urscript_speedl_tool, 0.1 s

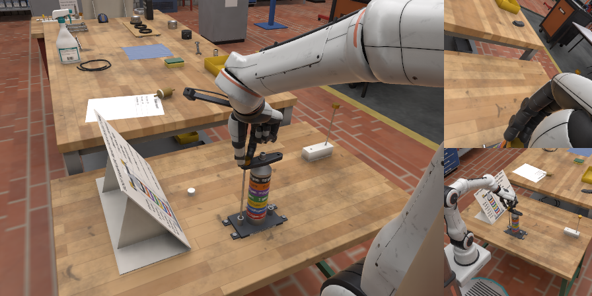R 67 470 685, -1 100 1, 34 0 94, 12, tips 22 50 176, 34 78 177, 9 88 178, -15 61 80, -31 60 72. Base. Camera 725, 2 55 84, 100 -3 0

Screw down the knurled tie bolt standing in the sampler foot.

speedl(in_tool([0.003, 0.005, 0.000, 0.01, 0.01, 0.71]), a=5)
rq_move(255)
set_thumb([0.000, 0.000, 0.000])
set_index([0.000, 0.000, 0.000])
set_middle([0.000, 0.000, 0.000])
set_ring([0.000, 0.000, 0.000])
set_little([0.000, 0.000, 0.000])
set_base([0.000, 0.000, 0.00])
